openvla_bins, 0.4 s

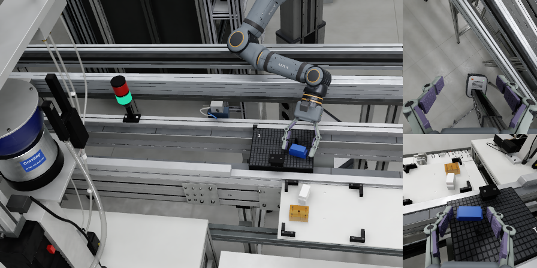R 302 47 1525, -26 96 5, -88 -26 39, 74. L 936 -668 1635, 27 84 47, -74 50 -46, 106. Camera 1261, -15 -65 -75

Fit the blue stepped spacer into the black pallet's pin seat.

125 129 122 176 142 107 178 128 128 128 128 128 128 255
